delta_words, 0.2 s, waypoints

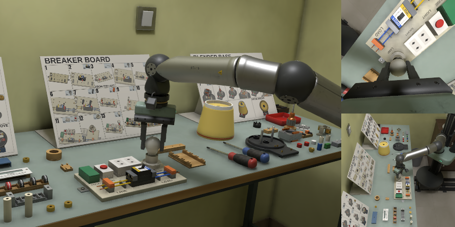R -15 426 1174, -1 100 -1, -100 -1 5, 42. Camera 500, 2 27 96, 100 -9 0

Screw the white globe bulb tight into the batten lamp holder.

R right 1 up 3 near 1 cw 4 close 10
